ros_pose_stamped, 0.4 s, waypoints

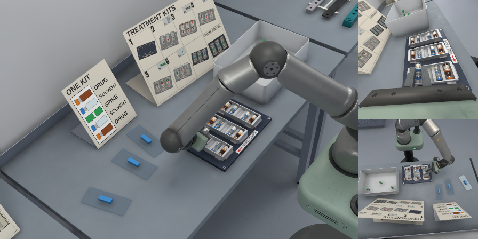R 480 217 74, 14 -78 -62, -98 -2 -19, 15. Camera -238 1083 1312, 48 -50 -72, -77 -64 -6
pose: {position: {x: 0.4797, y: 0.2172, z: 0.0745}, orientation: {x: 0.613, y: -0.658, z: 0.368, w: 0.238}}
gripper: {position: 0.0147}

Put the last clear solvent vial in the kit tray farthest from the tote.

pose: {position: {x: 0.4798, y: 0.2172, z: 0.0605}, orientation: {x: 0.614, y: -0.658, z: 0.366, w: 0.236}}
gripper: {position: 0.0107}
